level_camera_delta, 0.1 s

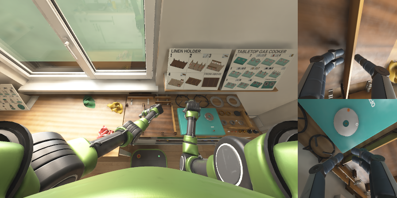R 337 821 400, 0 99 14, -52 12 -85, 19, tips 0 -19 145, 12 18 146, -12 18 147. L -51 948 364, -27 96 -1, -96 -27 0, 25, tips 0 26 145, 12 -17 146, -12 -16 146. Base. Head 0 58. Camera 1773, 0 85 53, 100 0 0

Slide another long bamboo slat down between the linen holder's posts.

R500500499t500500500i500501500m500500500 L500500500500500500511t500503501i500496501m500495501 B500500500
